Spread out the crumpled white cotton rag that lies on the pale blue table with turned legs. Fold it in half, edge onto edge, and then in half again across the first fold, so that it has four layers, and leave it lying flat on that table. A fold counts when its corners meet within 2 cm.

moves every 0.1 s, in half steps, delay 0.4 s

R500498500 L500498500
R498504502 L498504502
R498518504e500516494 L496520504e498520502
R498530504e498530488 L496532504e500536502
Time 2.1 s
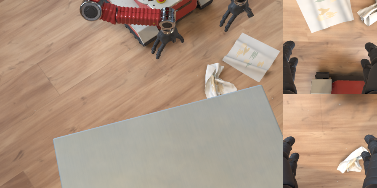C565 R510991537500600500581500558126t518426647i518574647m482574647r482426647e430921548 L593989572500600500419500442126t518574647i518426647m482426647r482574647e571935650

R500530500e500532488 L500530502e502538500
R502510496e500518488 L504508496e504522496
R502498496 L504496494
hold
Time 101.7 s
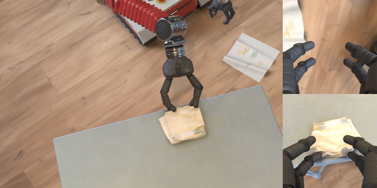C565 R520836393514554417401504486050t519466647i518533647m482545647r482476647e459826501 L577999585500600500419500559057t518536647i518463647m482463646r482537646e589937666

R502504494500496500500
R502504490500494500500
R502504490
R502504494
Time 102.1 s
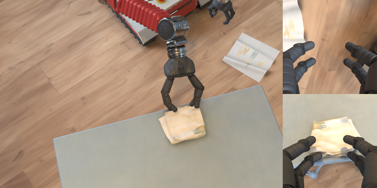C565 R521836393514554417401502485050t519466647i518533647m482543647r482476647e460826501 L577999585500600500419500559057t518536647i518463647m482463646r482537646e589937666

hold
hold
hold
Rm500512500
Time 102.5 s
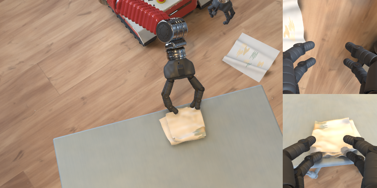C565 R521836392515554417401502483050t519466647i518533647m482542647r482476646e461826500 L577999585500600500419500559057t518536647i518463647m482463646r482537646e589937666

Rm500516499
hold
Rm500516498
R496504498m500516497
Rm500513497
R498504498m500506500
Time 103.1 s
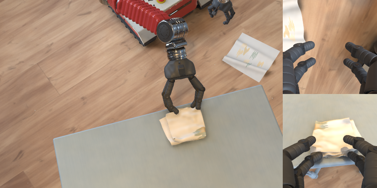C565 R522836392515554417402502483051t519466647i518533647m482550647r482477646e461826500 L577999585500600500419500559057t518536647i518463647m482463646r482537646e589937666

Rm500496502
Rm500493502
Rm500493502
Rm500489502
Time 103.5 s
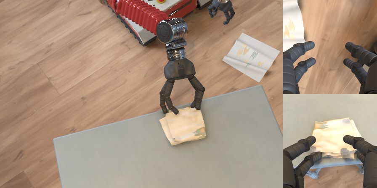C565 R521836392516554417402502483051t519466647i518533647m482567644r482476646e461827500 L577999585500600500419500559057t518536647i518463647m482463646r482537646e589937666

Rm500487502
R498502500t500495500i500505500m500473500r500485500
R498490504t500492500i500509500m500476499r500478500
R500474506t500489500i500511500m500482498r500472499
R504458500498498498500t500489500i500512500m500501500r500475498
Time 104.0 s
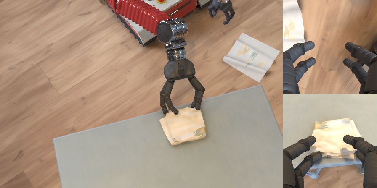C565 R521836391516554417402502483050t519466647i518533647m482561647r482476646e461826500 L577999585500600500419500559057t518536647i518463647m482463646r482537646e589937666

R510456490494496496500t500489500i500512500m500513501r500488500
R522474478490494494500t500489500i500512500m500518501r500494501
R534490469484494492500t500489500i500512500m500517500r500496501
R537496465480492490500t500488499i500512499m500514499r500493500
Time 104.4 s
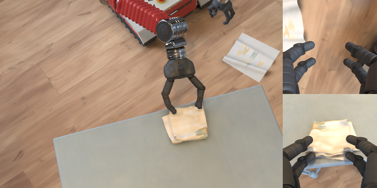C565 R521833392516554417402502483069t519457647i518542647m482537646r482453646e462825501 L577999585500600500419500559057t518536647i518463647m482463646r482537646e589937666

R537498465480492490500t500489500i500512500m500513500r500491500
R531504466480494492500t500492500m500509500r500492500
R526512468482494492500i500505500
R516518476488496494500t500498500
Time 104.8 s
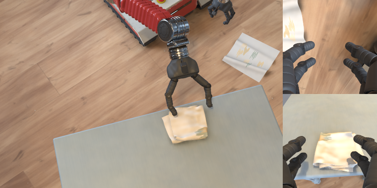C565 R528828385523544413403505477101t519441647i518558647m482558647r482441647e470826501 L577999585500600500419500559057t518536647i518463647m482463646r482537646e589937666

R506520486494498498500
R502518496
R500516498
hold
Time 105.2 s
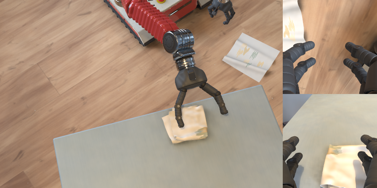C565 R534831378528533410404507472117t519433647i518567647m482567647r482433647e476831500 L577999585500600500419500559057t518536647i518463647m482463646r482537646e589937666

R500498502
hold
hold
R488498498500504500500
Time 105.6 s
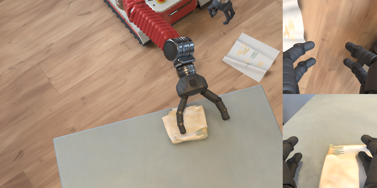C565 R534834377529531410404507472118t519433647i518567647m482567647r482433647e476833500 L577999585500600500419500559057t518536647i518463647m482463646r482537646e589937666

R478498494500506500500
R472496492500508500500
R470496492500508500500
R470496492500508500500m500500499
R470498492500508498500
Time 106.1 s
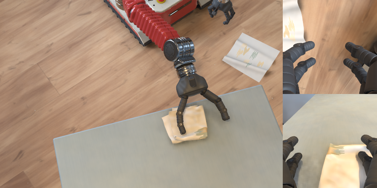C565 R532835377527532409404506474118t519433647i518567647m482567647r482433647e475833500 L577999585500600500419500559057t518536647i518463647m482463646r482537646e589937666

R472498492500508498500m500501499
R470498492500508500500
R470498496500510500500
R472496500500512500500m500502500
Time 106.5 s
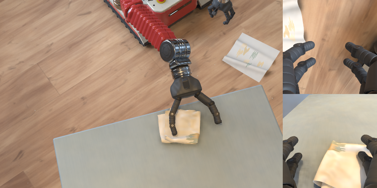C565 R526834375521532408402507480118t519433647i518567647m482566647r482433647e473833499 L577999585500600500419500559057t518536647i518463647m482463646r482537646e589937666

R474496502504512500500
R478498506510510500500
R480496510512510502500
R482496512512512502500
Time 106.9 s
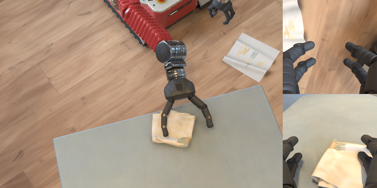C565 R519834374514531406401507487118t519433647i518567647m482566646r482433647e471833499 L577999585500600500419500559057t518536647i518463647m482463646r482537646e589937666

R484496514512512500500
R486496514512510500500
R492496510508506500500
hold
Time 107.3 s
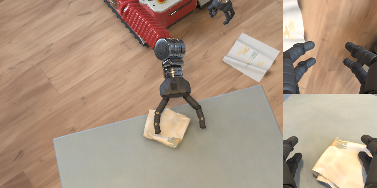C565 R515835375508538408400506494118t519433647i518567647m482567646r482433647e472831500 L577999585500600500419500559057t518536647i518463647m482463646r482537646e589937666

hold
hold
R494498512504502500500m500500501
R490498522508504500500
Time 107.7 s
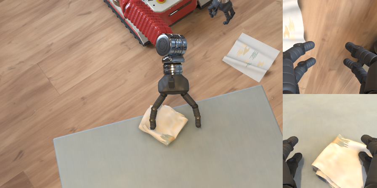C565 R513835377502544410400506501118t519433647i518567647m482568646r482433647e474829500 L577999585500600500419500559057t518536647i518463647m482463646r482537646e589937666

R492496528512504500500
R498496530514504500500m500499500
R506496528510502500500
R512496524506502500500
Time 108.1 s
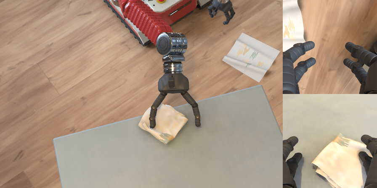C565 R512835380501547412400506503118t519433647i518567647m482568647r482433647e471828500 L577999585500600500419500559057t518536647i518463647m482463646r482537646e589937666

R518498520504502500500
R522496514
R520496510m500499500
R518498508502500498500
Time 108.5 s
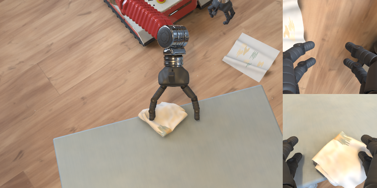C565 R513835385499553415400506505118t519433647i518567647m482567647r482433647e469826501 L577999585500600500419500559057t518536647i518463647m482463646r482537646e589937666

R518498508m500499499
R518496508
R508496504500500500500
R500496502
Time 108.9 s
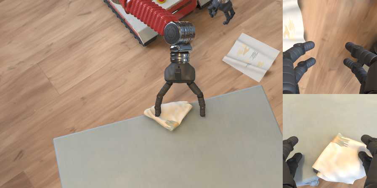C565 R518835388499554416400506505118t519433647i518567647m482567647r482433647e472826501 L577999585500600500419500559057t518536647i518463647m482463646r482537646e589937666

hold
hold
Rm500500501
hold
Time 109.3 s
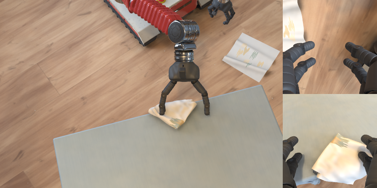C565 R520835389499554416400506505118t519433647i518567647m482566646r482433647e474826501 L577999585500600500419500559057t518536647i518463647m482463646r482537646e589937666

R498494502500496494500e484494500 Le498500500
R494490504500490486500t500501500
R490486506500488480500
R492486506502486476500
R496488506500488482500
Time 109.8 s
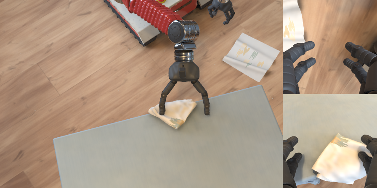C565 R520835389501554416400507504118t519432647i518567647m482567647r482433647e473825502 L577999585500600500419500559057t518536647i518463647m482463646r482537646e588937666

hold
hold
hold
hold
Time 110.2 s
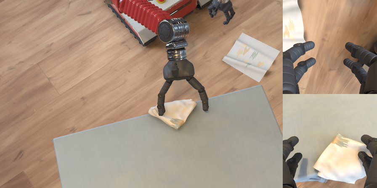C565 R519832390515554417402520496117t519433647i518567647m482567647r482433647e462826501 L577999585500600500419500559057t518536647i518463647m482463646r482537646e588937666

hold
hold
R500498500
hold
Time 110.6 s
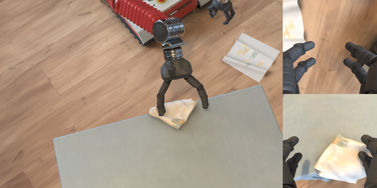C565 R519832390517553417403522494117t519433647i518567647m482567647r482433647e461826501 L577999585500600500419500559057t518536647i518463647m482463646r482537646e588937666

hold
Rt500501500i500499500m500499500r500501500
Rt500510502i500490502m500489502r500510502
Rt500515503i500485503m500484503r500515503
Rt500514502i500486502m500485502r500515502
Rt500510501i500490501m500488501r500511501
Rt500507500i500493500m500492500r500508500
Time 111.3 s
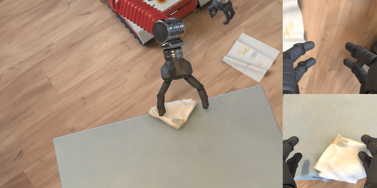C565 R519832390517553417403522494116t519434647i518566647m482567647r482433647e462826501 L577999585500600500419500559057t518536647i518463647m482463646r482537646e588937666

Rt500506499i500494499m500493499r500507499
Rt500505498i500495499m500494499r500506499
Rt500506498i500495499m500495499r500505499
Rt500505498i500495498m500495498r500505498
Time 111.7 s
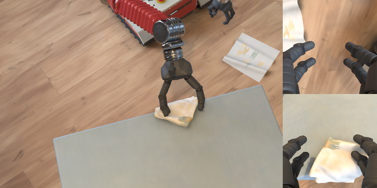C565 R519833390517553417403522494084t519451649i518551649m482550649r482450649e461826501 L577999585500600500419500559057t518536647i518463647m482463646r482537646e588937666

Ri500495499r500505499
Ri500496499r500503499
Rm500499500
hold
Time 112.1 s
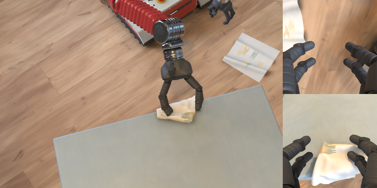C565 R519833390517553417403522494070t519458647i518544648m482543648r482457648e461826501 L577999585500600500419500559057t518536647i518463647m482463646r482537646e588937666

hold
R498502502
R498508502
R500508500
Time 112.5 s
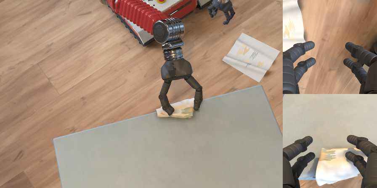C565 R519833390517553417403522494063t519460647i518540647m482540646r482461647e461826501 L577999585500600500419500559057t518536647i518463647m482463646r482537646e588937666

hold
R496500496
R492500488500500502500
R488500480498500502500
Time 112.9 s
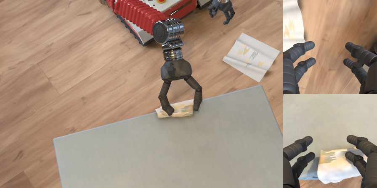C565 R519834390517553417403522494063t519460647i518540647m482539647r482461647e461827500 L577999585500600500419500559057t518536647i518463647m482463646r482537646e588937666

R486500476496500502500
R482500476496500502500
R484500476496498502500
R484500476496498502500
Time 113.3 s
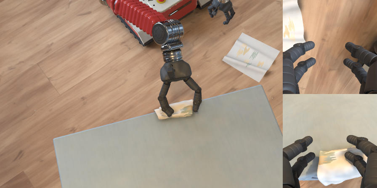C565 R518834387516552416402521494063t519460647i518540647m482538646r482461647e462827500 L577999585500600500419500559057t518536647i518463647m482463646r482537646e588937666

R484500476494500502500
R484500478492500502500
R484500478492500500500
R484500478490500500500
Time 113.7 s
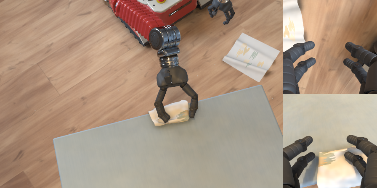C565 R515834382516551415402518493063t519460647i518540647m482537646r482461647e465828500 L577999585500600500419500559057t518536647i518463647m482463646r482537646e588937666

R486500480490500500500
R484500482492500500500
R486500484492500498500
R488500484492500498500
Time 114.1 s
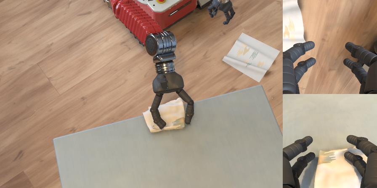C565 R512834378515547413402517492063t519460647i518540647m482537646r482461647e467829500 L577999585500600500419500559057t518536647i518463647m482463646r482537646e588937666

R486500484492500500500
R490500490
hold
hold
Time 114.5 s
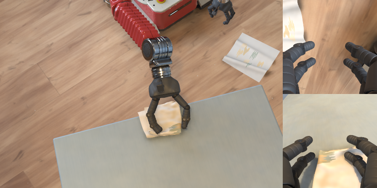C565 R509834374515541410402516491063t519460647i518540647m482537646r482461647e466831499 L577999585500600500419500559057t518536647i518463647m482463646r482537646e588937666

hold
hold
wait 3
R498490500
R498480502
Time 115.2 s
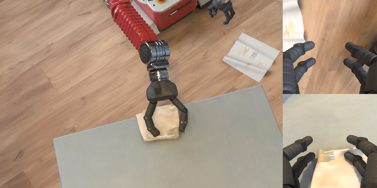C565 R508834373515539409402516490063t519460647i518540647m482537646r482461647e466832499 L577999585500600500419500559057t518536647i518463647m482463646r482537646e588937666

R498472506
R498472508
R498482504
hold
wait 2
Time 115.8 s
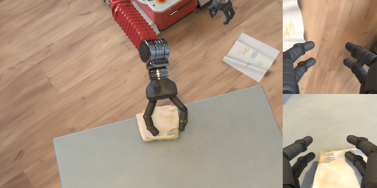C565 R507830373515539409402516490063t519460647i518540647m482539647r482461647e467830500 L577999585500600500419500559057t518536647i518463647m482463646r482537646e588937666

hold
hold
hold
R498496502
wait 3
R496496506500490504500t500503500i500496500m500496500r500504500
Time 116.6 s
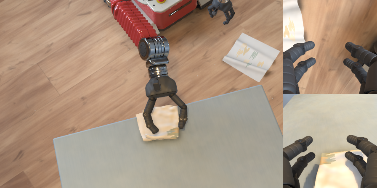C565 R507830373515539409402516490063t519460647i518540647m482539647r482461647e468829500 L577999585500600500419500559057t518536647i518463647m482463646r482537646e588937666

R492498512500478508500t500507500i500493500m500493500r500507500
R488498512498474508500t500510500i500490500m500490500r500510500
R490498514498474508500t500511500i500489500m500489500r500511500
R490498514500474508500t500504500i500496500m500497500r500504500
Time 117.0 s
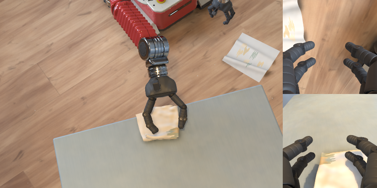C565 R507830374518539410402515487062t519461647i518539647m482538647r482461647e466829500 L577999585500600500419500559057t518536647i518463647m482463646r482537646e588937666

R490496514500474508500t500508498i500488497m500488497r500512497
R492498512500474508500t500501500i500498500m500498500r500502500
R490500512500472510500t500504500i500496500m500496500r500504500
R490498512500474510500t500508498i500489497m500489497r500511497
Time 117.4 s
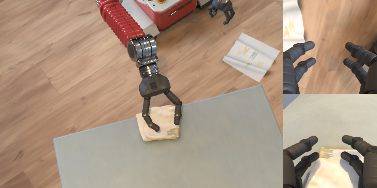C565 R505830377532540414405508469040t519472647i518529647m482528647r482472647e456831499 L577999585500600500419500559057t518536647i518463647m482463646r482537646e588937666

R490498512500476508500t500500501i500499500m500500501r500501500
R494504508500484504500t500501500i500498500m500498500r500502500
R498512504t500497502i500505502m500505502r500495502
R500516502
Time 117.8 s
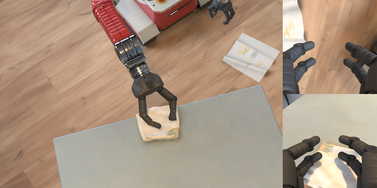C565 R504830380547543423414501449024t519479645i518519645m482519645r482481645e454832499 L577999585500600500419500559057t518536647i518463647m482463646r482537646e588937666

R498514502
R498512502
R498510500m500501500r500499500
R500506500
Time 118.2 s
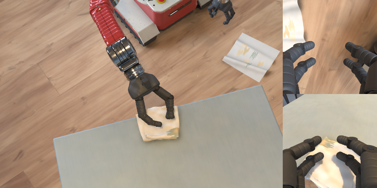C565 R504833380550544425417500445029t519477647i518522647m482522646r482478646e453834499 L577999585500600500419500559057t518536647i518463647m482463646r482537646e588937666

R500500502500502500500
R502498500498510500500
R506498496496520500500
R508498494496524498500
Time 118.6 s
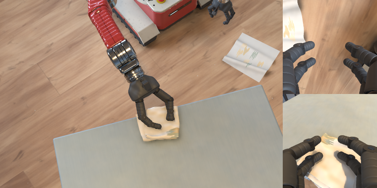C565 R504836380550544425416500445030t519477647i518523647m482523646r482477646e451835499 L577999585500600500419500559057t518536647i518463647m482463646r482537646e588937666

R508498496496524498500
R508500496496524498500r500499501
R508500496496524498500
R508498496496524498500r500498501
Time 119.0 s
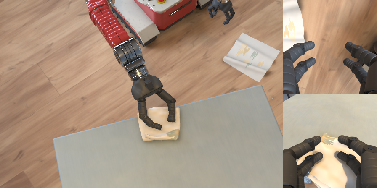C565 R505836379540542419411500455030t519477647i518523647m482523646r482477646e449835499 L577999585500600500419500559057t518536647i518463647m482463646r482537646e588937666

R510498496494524498500
R510500494494524498500
R508498496496526500500
R508498496496526500500
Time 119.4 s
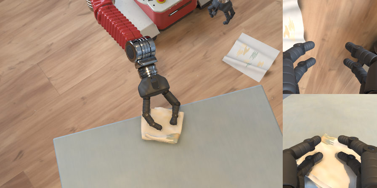C565 R506836378524539411403500474030t519477647i518523647m482523646r482477647e451834499 L577999585500600500419500559057t518536647i518463647m482463646r482537646e588937666

R508500496496526500500
R508500496496526500500r500498500
R508498496496524500500m500501501
R508498496496524500500
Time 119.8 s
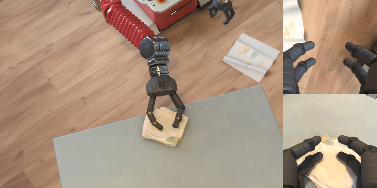C565 R507836377509536407401500490030t519477647i518523647m482523646r482477647e458833499 L577999585500600500419500559057t518536647i518463647m482463646r482537646e588937666

R508498498496524500500
R506498500498516500500
hold
Rm500500499
